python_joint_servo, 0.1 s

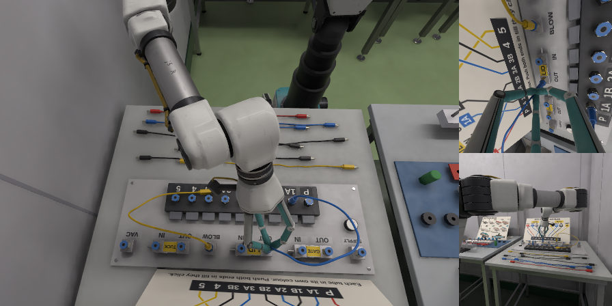R joints 94 60 -95 84 -93 55 67, 716 -304 94, 48 17 -86, -68 69 -25, 0, tips 0 -4 200, 3 3 199, -4 4 200. Torso joints 310. Base. Camera 762 -381 654, -43 0 -90, 3 100 -1
arm.servo_j([1.647, 1.050, -1.650, 1.462, -1.617, 0.963, 1.164])
arm.gripper.move(0.000)
arm.move_thumb(0.000, -0.004, 0.200)
arm.move_index(0.003, 0.003, 0.199)
arm.move_middle(-0.004, 0.004, 0.200)
torso.move(0.310)
base.move(0.000, 0.000, 0.000)

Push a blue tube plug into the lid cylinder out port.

arm.servo_j([1.644, 1.052, -1.650, 1.465, -1.619, 0.960, 1.164])
arm.move_thumb(0.000, -0.010, 0.199)
arm.move_index(0.007, 0.004, 0.198)
arm.move_middle(-0.006, 0.004, 0.197)
